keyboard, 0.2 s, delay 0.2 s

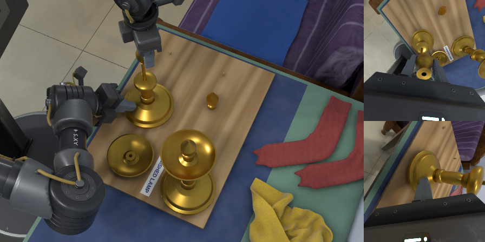R -141 1154 617, 63 69 34, 61 -72 33, 0. L -86 940 632, 0 100 0, 32 0 -95, 42. Camera 1983, -1 90 45, 100 1 0

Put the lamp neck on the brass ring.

L> a1 x10
